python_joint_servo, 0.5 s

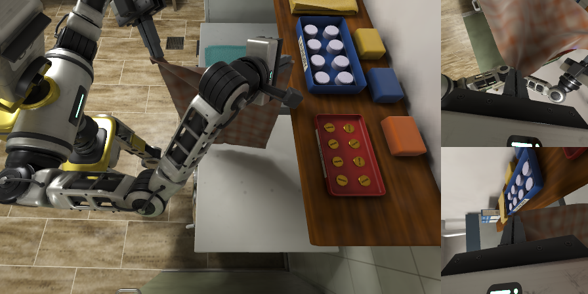R joints 91 6 -35 63 60 -71 66, 642 20 1365, 65 65 -39, 1 -52 -85, 2. L joints 136 51 -88 112 -50 63 -42, 355 58 1351, 30 -69 -66, 83 -15 54, 2. Torso joints 468. Camera 498 -315 1701, 1 37 -93, 100 0 1
right.servo_j([1.581, 0.100, -0.603, 1.100, 1.039, -1.234, 1.155])
right.gripper.move(0.002)
left.servo_j([2.376, 0.895, -1.536, 1.953, -0.867, 1.107, -0.733])
left.gripper.move(0.002)
torso.move(0.468)

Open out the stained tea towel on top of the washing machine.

right.servo_j([1.677, 0.030, -0.610, 0.956, 1.063, -1.215, 1.011])
right.gripper.move(0.003)
left.servo_j([2.397, 0.896, -1.549, 1.955, -0.861, 1.109, -0.621])
left.gripper.move(0.000)
